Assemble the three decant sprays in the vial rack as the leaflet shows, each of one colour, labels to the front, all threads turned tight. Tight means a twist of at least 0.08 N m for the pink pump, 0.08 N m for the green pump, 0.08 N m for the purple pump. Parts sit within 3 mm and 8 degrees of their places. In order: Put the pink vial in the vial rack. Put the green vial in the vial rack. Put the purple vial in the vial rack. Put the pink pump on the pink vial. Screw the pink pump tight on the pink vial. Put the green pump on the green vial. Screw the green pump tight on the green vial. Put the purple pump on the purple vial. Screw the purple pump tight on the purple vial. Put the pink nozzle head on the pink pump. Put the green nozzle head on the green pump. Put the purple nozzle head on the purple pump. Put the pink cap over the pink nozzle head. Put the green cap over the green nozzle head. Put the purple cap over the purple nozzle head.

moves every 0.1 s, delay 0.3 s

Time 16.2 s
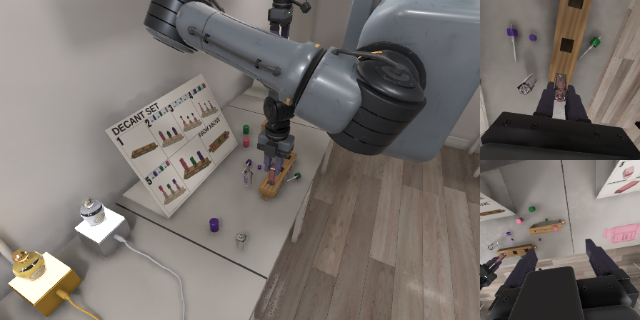C540 R538577508500600502548498588094e610486503 L526640404499600499588500453023e474525376

L500504500
L500502500
hold
hold
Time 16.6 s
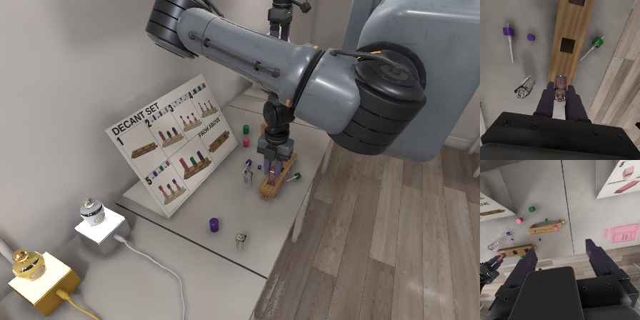C540 R538577508500600502548498588094e610486503 L526643404499600499588500453023e474528377

L500501500500500500521
hold
hold
hold
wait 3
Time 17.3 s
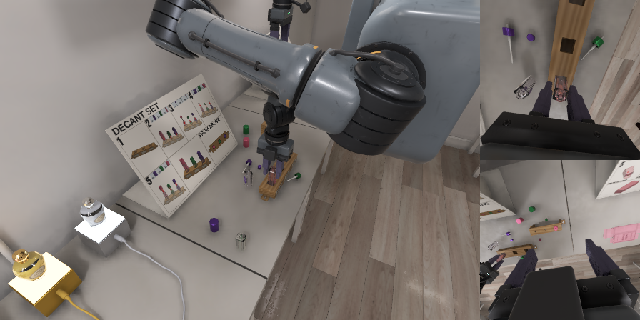C540 R538577508500600502548498588094e610486503 L526644404499600499588500453038e474528377

hold
R500498500 L500498500
R500493500e500493500 L500493500e501491502
R500486500e500485500 L500486500e501484502
R500480500e500480500 L500480500e501479501
R500475500e501478499 L500476500e500477499
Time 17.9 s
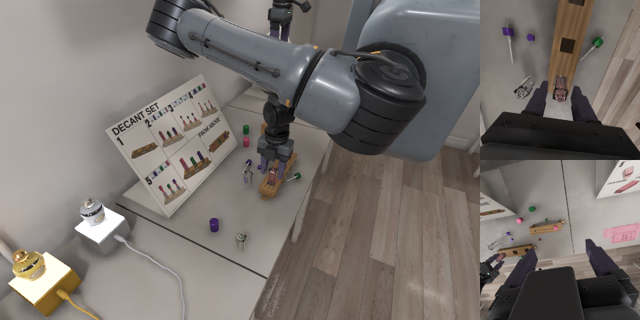C540 R538577508500600502548498588094e610486503 L526643404499600499588500453044e474528377

R500474500e501477498 L500474500e500476499
R500477500e500478499 L500477500e500478500
R500479500e500479500 L500479500e500479500
R500480500e499480500 L500480500e500480501
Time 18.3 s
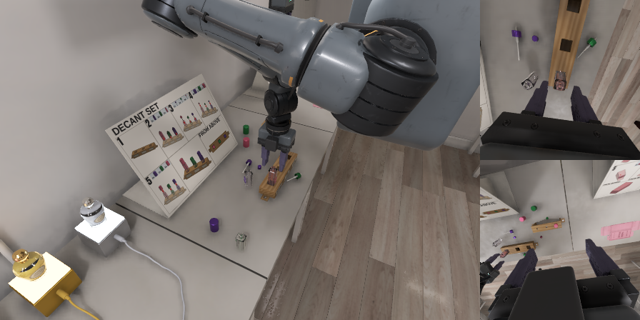C540 R538567508500600502548498588094e610478502 L526633404499600499588500453044e474519377

R500480500e500480500 L500480500e500480500
R500481500e500480500 L500481500e500481501
R500480500e500480500 L500480500e500480500
R500480500e499480500 L500480500e500480500
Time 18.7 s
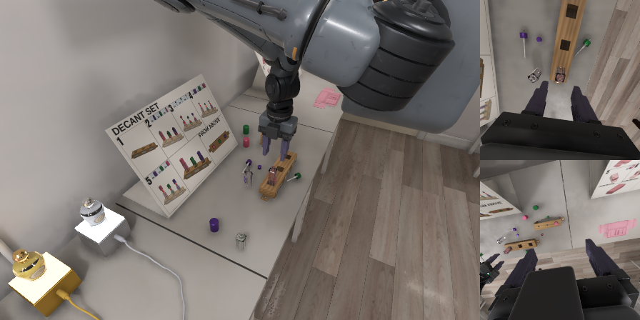C540 R538557508500600502548498588094e610468502 L526624404499600499588500453044e474509377

R500484500e499482502 L500484500e500484502
R500492500e498487503 L500492500e500490503
R500498500 Le501497502
hold
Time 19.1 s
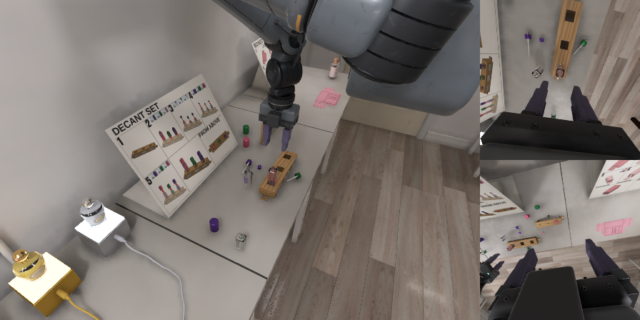C540 R538548508500600502548498588094e610459502 L526615404499600499588500453044e474500377

hold
hold
L500499500
L499500497
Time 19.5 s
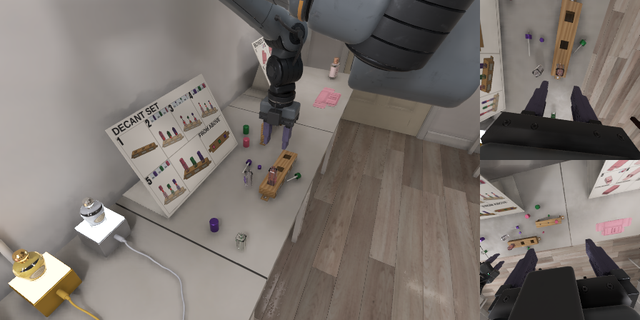C540 R538548508500600502548498588094e610456503 L526614404499600498588500453044e474498378

L497501493
L494503487
L491506480500499500500
L488508473500498500500
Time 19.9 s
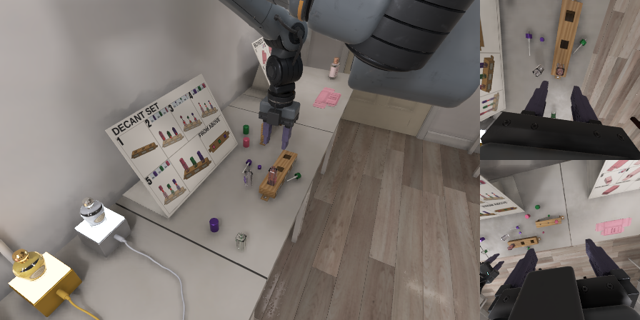C540 R538547508500600502548498588094e610456503 L526614403499600499588500453044e474498377

L485509467500498500500
L484509464500498500500e480517459
L484510464500498500500e478528447
L483510464500498500500e482530442
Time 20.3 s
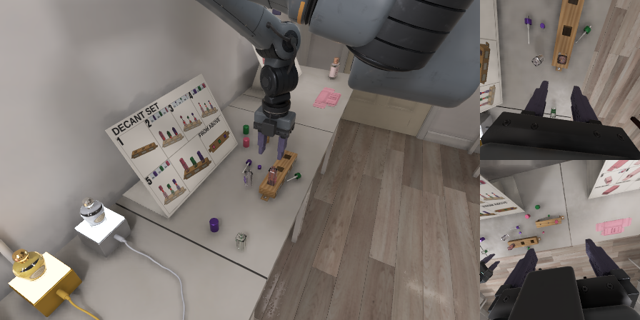C540 R538547508500600502548498588094e610456503 L521617393499600499589500454044e470499370

L483510463500498500500e486529434
L483510463500498500500e494527430
L483511464500498501500e503528430
L484511465500498501500e509525428
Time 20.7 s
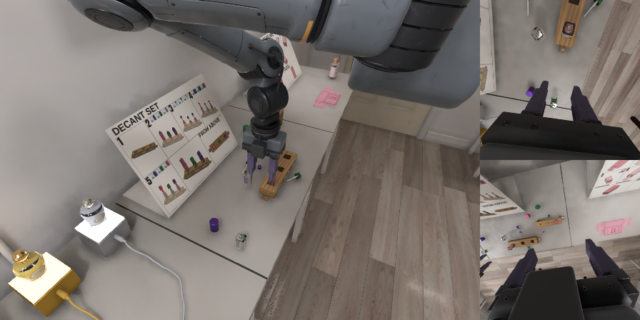C540 R538547508500600502548498588094e610456503 L514621377500600499590500457044e461509348

L484512465500498500500e517519428
L485517466499498500500e522521434
L487522470499498500500
L491529478500498500500
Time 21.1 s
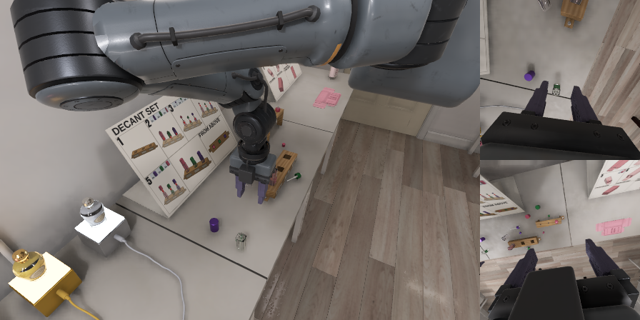C540 R538547508500600502548498588094e610456503 L506626361499600499592500460044e461521316

L495536489e512519484
L498537497e508524495
L501532500
L501524500
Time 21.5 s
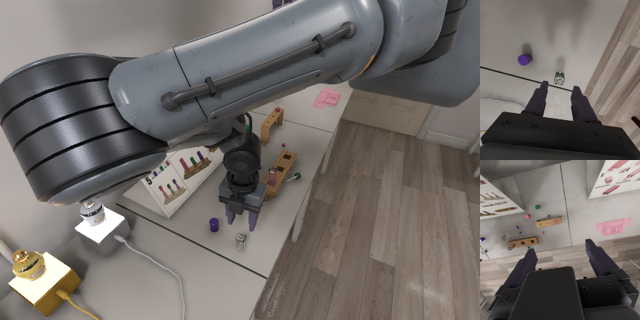C540 R538547508500600502548498588094e610456503 L501637349500600498593500463044e470528294

L500517500
L499510500
hold
hold
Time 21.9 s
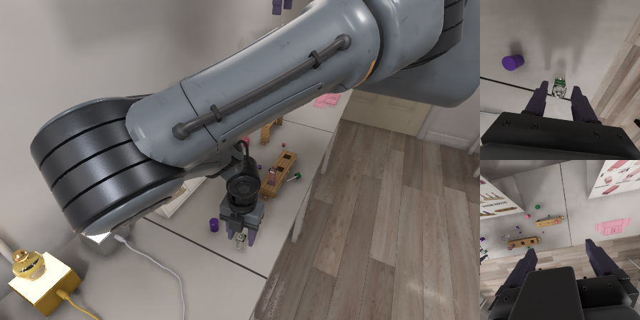C540 R538547508500600502548498588094e610456503 L501650349500600498593500463044e473537294

hold
L500500501500500500496
hold
L500500500500500500496
L500500499500500500496
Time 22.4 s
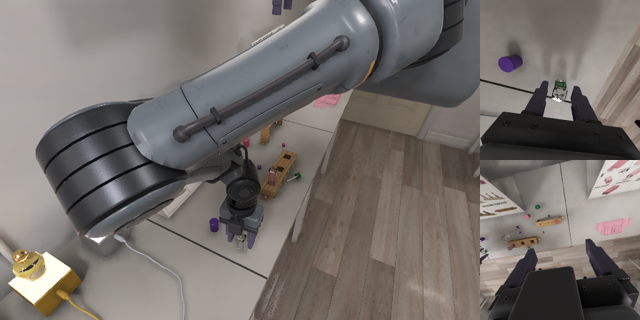C540 R538547508500600502548498588094e610456503 L501652349500600499593500463044e473538294

hold
L501500500500500500496
hold
hold
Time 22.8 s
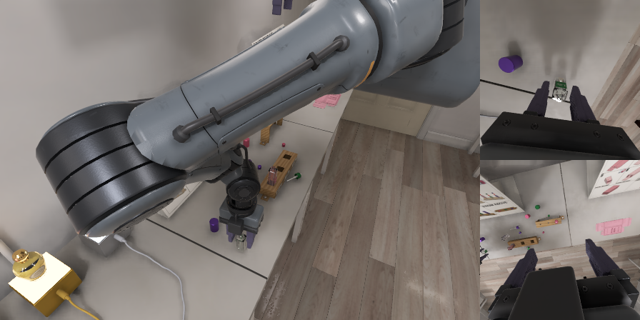C540 R538547508500600502548498588094e610456503 L501652349500600498593500463040e473538294

hold
hold
L500500500500500500496
hold
L500500500500500500496
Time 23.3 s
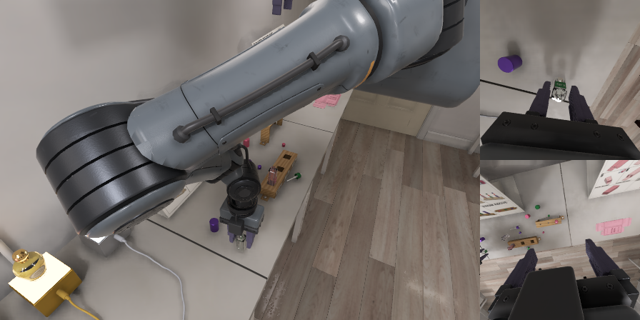C540 R538547508500600502548498588094e610456503 L501652349500600498593500463036e473538294

hold
L500500500500500500496
hold
L500500500500500500496
